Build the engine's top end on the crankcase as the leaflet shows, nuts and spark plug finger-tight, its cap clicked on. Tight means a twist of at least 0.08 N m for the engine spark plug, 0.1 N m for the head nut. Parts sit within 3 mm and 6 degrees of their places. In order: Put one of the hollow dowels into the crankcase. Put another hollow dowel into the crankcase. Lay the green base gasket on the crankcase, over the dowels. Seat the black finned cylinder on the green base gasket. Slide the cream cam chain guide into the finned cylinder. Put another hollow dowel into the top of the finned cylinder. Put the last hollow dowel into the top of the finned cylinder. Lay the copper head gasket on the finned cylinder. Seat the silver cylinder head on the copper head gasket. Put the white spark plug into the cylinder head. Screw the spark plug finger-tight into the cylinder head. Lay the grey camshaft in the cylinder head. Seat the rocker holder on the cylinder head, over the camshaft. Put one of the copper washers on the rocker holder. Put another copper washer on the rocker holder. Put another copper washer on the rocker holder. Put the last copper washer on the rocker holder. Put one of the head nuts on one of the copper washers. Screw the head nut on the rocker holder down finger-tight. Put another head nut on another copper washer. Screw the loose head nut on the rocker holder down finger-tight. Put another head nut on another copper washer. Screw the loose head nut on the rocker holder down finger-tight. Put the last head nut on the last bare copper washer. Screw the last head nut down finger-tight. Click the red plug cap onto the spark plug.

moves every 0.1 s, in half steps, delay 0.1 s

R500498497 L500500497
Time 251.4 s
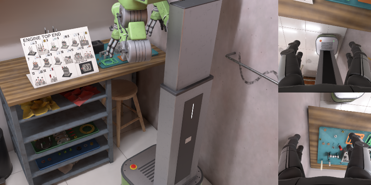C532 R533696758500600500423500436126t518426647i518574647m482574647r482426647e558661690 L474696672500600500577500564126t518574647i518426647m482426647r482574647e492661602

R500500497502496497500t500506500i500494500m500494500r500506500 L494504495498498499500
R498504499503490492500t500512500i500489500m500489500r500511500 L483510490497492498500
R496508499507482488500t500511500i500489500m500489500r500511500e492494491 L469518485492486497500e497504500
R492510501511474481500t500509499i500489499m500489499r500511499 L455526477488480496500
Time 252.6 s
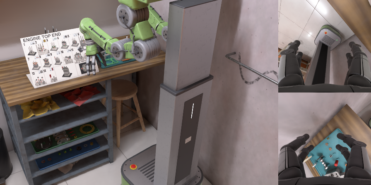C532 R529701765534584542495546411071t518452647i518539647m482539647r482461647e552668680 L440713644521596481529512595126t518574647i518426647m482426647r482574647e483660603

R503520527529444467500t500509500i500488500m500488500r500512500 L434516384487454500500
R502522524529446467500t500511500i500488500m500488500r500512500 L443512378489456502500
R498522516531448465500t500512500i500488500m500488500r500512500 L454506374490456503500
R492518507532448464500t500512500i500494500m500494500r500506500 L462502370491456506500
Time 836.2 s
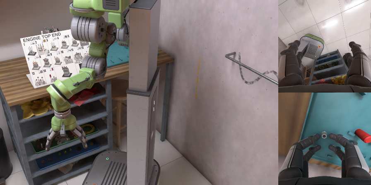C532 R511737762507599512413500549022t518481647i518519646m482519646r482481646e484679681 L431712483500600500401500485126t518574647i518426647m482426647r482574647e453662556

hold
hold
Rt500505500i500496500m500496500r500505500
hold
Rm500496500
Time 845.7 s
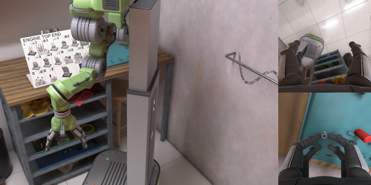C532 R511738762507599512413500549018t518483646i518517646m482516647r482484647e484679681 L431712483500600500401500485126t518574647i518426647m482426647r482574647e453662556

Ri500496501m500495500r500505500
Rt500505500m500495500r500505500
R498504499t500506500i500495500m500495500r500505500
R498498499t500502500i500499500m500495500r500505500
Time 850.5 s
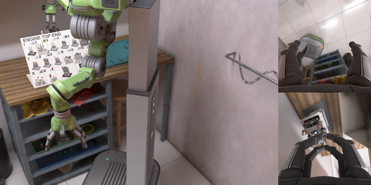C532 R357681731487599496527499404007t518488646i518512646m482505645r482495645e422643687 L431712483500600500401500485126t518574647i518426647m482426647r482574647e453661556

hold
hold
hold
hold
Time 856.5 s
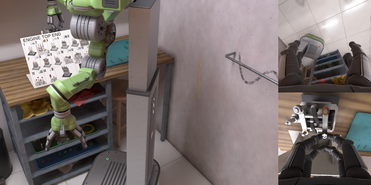C532 R368685732511599487577500564007t519489646i518512646m482505645r482495645e420630691 L431712483500600500401500485126t518574647i518426647m482426647r482574647e453662556

Rt500499500
Rt500498500i500501500m500501500r500499500
Rt500498500i500501500m500501500r500499500
Rt500495500i500504500m500506500r500494500
Rt500495500i500505500m500508501r500492501
Rt500498500i500503500m500508501r500492501
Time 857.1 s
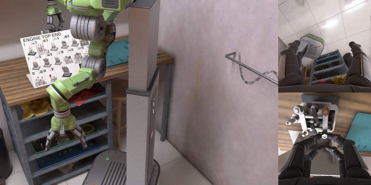C532 R368685733511599487577500564013t519486647i518515647m482508646r482492646e419630691 L431712483500600500401500485126t518574647i518426647m482426647r482574647e453662556

Ri500501500m500506501r500494501
R504498499500492500500
R507498502500456500500
R509498508500416500500
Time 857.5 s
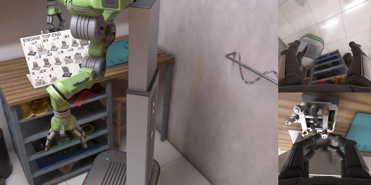C532 R368685733511599487576500565019t519483647i518518647m482516647r482484647e419630691 L431712483500600500401500485126t518574647i518426647m482426647r482574647e453662556

R507498510500394500500
R505498511502390499500e493528490
R505498511502390499500e498522486
R503498512500390500500e504518484
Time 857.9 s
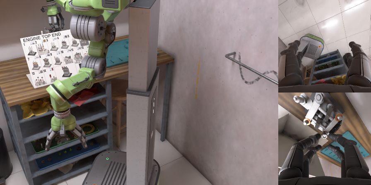C532 R369685735517599497516500599019t519483647i518518647m482517647r482483647e418635689 L431712483500600500401500485126t518574647i518426647m482426647r482574647e453662556

R499498511500390500500e508520485
R495498510502388499500
R492498509502388499500
R490498507500390500500
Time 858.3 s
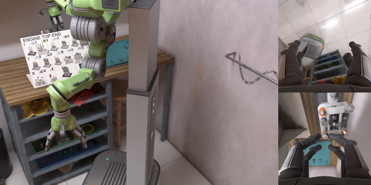C532 R368685738513599511439500580019t519483647i518518647m482517647r482483647e420641686 L431712483500600500401500485126t518574647i518426647m482426647r482574647e453663556

R489500505500390500500
R490500503500390500500
R490498501500390500500
R489498497500390500500
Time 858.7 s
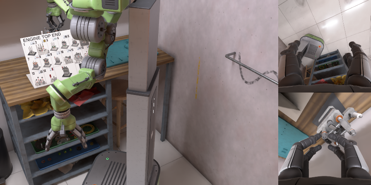C532 R365685740501599517401499511019t519483647i518518647m482517647r482483647e422650685 L431712483500600500401500485126t518574647i518426647m482426647r482574647e453663556

R488498493502388499500
R489500491502388499500
R493498490500390500500
R495498489500390500500
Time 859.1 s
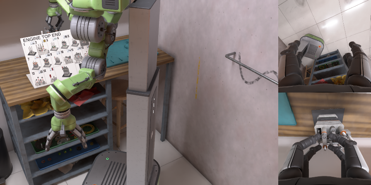C532 R362685739489598513424500435019t519483647i518518647m482517647r482483647e424654686 L431712483500600500401500485126t518574647i518426647m482426647r482574647e453663556

R496498487500390500500
R500498485500390500500
R502498485500390500500
R504498484500390500500
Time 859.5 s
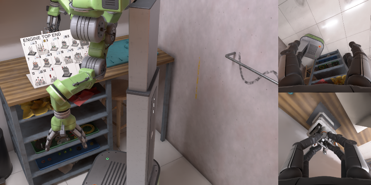C532 R361685736483599501494500400019t519483647i518518647m482517647r482483647e424654688 L431712483500600500401500485126t518574647i518426647m482426647r482574647e453663556

R506498484500390500500
R509498487500390500500
R512498490500390500500
R514498492500390500500
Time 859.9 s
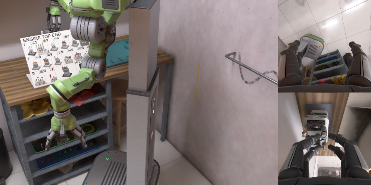C532 R362685733488599488569500427019t519483647i518518647m482517647r482483647e423651692 L431712483500600500401500485126t518574647i518426647m482426647r482574647e453663556

R516498491500390500500
R515496494501398502500
R512496497501436502500
R506496498500476500500
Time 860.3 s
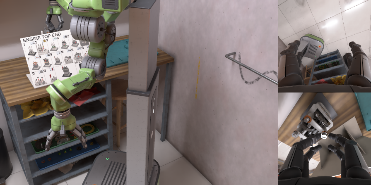C532 R365685732499598482600500497019t519483647i518518647m482517647r482483647e421643693 L431712483500600500401500485126t518574647i518426647m482426647r482574647e453663556

hold
Re501484498 Le500502500
hold
R501498498
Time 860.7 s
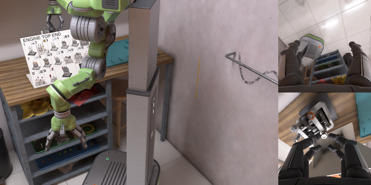C532 R365685732501598482600500508019t519483647i518518647m482517647r482483647e420641692 L431712484500600500401500485126t518574647i518426647m482426647r482574647e453663556

hold
Rt500503500i500497500m500497500r500503500
Rt500505500i500495500m500495500r500505500
Rt500505500i500495500m500495500r500505500
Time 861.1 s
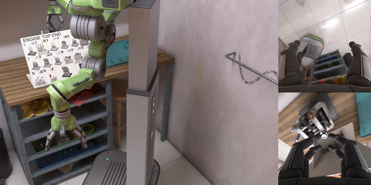C532 R365685732501598482600500508017t519484647i518517647m482516647r482484647e421640692 L431712483500600500401500485126t518574647i518426647m482426647r482574647e453663556

Rt499500500i500494500m500495500r500505500
Rt500499500i500499500m500495500r500505500
Rm500495500r500505500
Rm500495500r500505500
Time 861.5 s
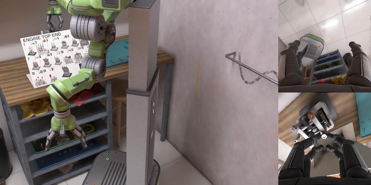C532 R365685732501598483600500508013t518485647i518514647m482510647r482490647e421640692 L431712483500600500401500485126t518574647i518426647m482426647r482574647e453663556

Rm500495500r500505500
Rt500513495i500483493m500485493r500515493
Rt500523488i500468482m500472481r500528481
R501498498500506500500t500530482i500459471m500463470r500537470
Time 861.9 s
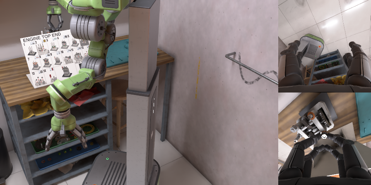C532 R365685732501598482600500508010t519486647i518512647m482506646r482494646e421640692 L431712483500600500401500485126t518574647i518426647m482426647r482574647e453663556

R498498499500544500500i500460473m500464472r500536472
R492496500500586500500t500528484
R490496503502606499500
R491496505502610499500
